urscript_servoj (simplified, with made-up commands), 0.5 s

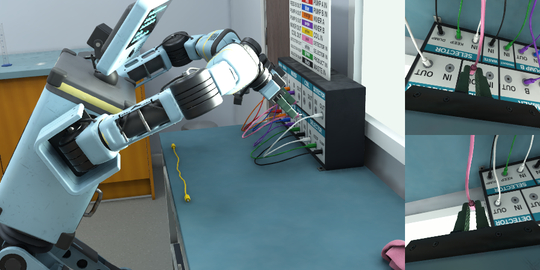R joints 150 27 -102 94 -102 74 -111, 646 -114 1066, 65 -1 -76, 0 100 -1, 13. L joints 145 17 -102 77 -103 72 -116, 695 73 1052, 64 1 -77, 0 100 1, 13. Torso joints 341. Base. Camera 216 -1647 1540, 11 94 -32, 99 -13 -6
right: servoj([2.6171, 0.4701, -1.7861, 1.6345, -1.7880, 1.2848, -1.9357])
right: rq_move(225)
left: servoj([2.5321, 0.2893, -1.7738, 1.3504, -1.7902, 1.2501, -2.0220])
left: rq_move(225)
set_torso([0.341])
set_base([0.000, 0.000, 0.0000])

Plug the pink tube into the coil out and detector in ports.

right: servoj([2.6138, 0.4703, -1.7854, 1.6326, -1.7884, 1.2805, -1.9399])
right: rq_move(255)
left: servoj([2.5127, 0.2790, -1.7780, 1.3176, -1.7976, 1.2305, -2.0407])
left: rq_move(255)
set_base([0.000, 0.000, -0.0002])
